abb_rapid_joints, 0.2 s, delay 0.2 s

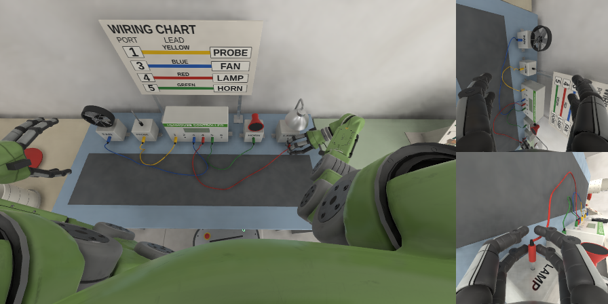R joints 46 20 25 37 153 155 -9, 438 -362 44, 3 77 -64, 10 64 77, 7, tips 18 -12 147, 18 11 146, -18 13 147, -18 -14 147. L joints 63 -20 71 93 161 157 -108, 396 438 349, 70 -11 -71, 69 -15 71, 126, tips 18 74 147, 18 -74 147, -18 -74 147, -18 74 147. Torso joints 753. Base. Head -9 63. Camera 95 -10 778, 45 -7 -89, -15 -99 0
T_ROB_R: MoveAbsJ [45.6,20.1,24.9,36.7,152.5,154.6,-8.7], vmax, fine, tool0;
T_ROB_R: g_MoveTo 7.3;
T_ROB_R: Set_thumb [18.4,-11.9,146.7];
T_ROB_R: Set_index [18.4,11.4,146.1];
T_ROB_R: Set_middle [-18.4,13.2,146.9];
T_ROB_R: Set_ring [-18.4,-13.6,146.8];
T_ROB_L: MoveAbsJ [62.7,-20.4,71.1,93.3,160.8,156.9,-108.2], vmax, fine, tool0;
T_ROB_L: g_MoveTo 126.1;
T_ROB_L: Set_thumb [18.4,74.0,146.6];
T_ROB_L: Set_index [18.4,-74.1,146.5];
T_ROB_L: Set_middle [-18.4,-74.1,146.5];
T_ROB_L: Set_ring [-18.4,74.1,146.5];
Set_torso [753.1];
Set_base [0.0,0.0,0.0];
Set_head [-8.5,62.9];

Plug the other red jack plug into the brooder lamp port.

T_ROB_R: g_MoveTo 7.8;
T_ROB_R: Set_thumb [18.4,-12.1,146.5];
T_ROB_R: Set_index [18.4,11.9,146.3];
T_ROB_R: Set_middle [-18.4,10.8,146.5];
T_ROB_R: Set_ring [-18.4,-9.2,146.7];
Set_base [-0.2,0.0,0.0];
